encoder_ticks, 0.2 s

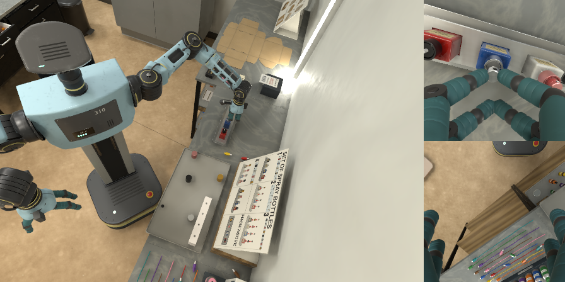R joints -20 131 45 122 132 -85 -38, 357 -202 399, 0 0 -100, 0 100 0, 112, tips 19 -66 131, 19 66 131, -19 66 131, -19 -66 131. L joints 84 123 -110 94 -88 65 115, 166 644 107, 0 0 -100, -82 57 0, 7, tips 19 10 129, 19 -13 130, -19 -5 127, -19 5 127. Torso joints 725. Base. Camera 711 15 1198, -37 35 -86, 51 85 13
1824,3534,2560,3430,3547,1084,1619,112,19,-66,131,19,66,131,-19,66,131,-19,-66,131,3005,3450,796,3117,1042,2785,3354,7,19,10,129,19,-13,130,-19,-5,127,-19,5,127,725,0,0,2048

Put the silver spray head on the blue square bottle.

1824,3534,2560,3431,3547,1085,1619,112,19,-66,131,19,66,131,-19,66,131,-19,-66,131,3005,3447,786,3113,1042,2777,3357,0,19,-6,121,19,15,114,-19,13,117,-19,-12,117,725,0,0,2048
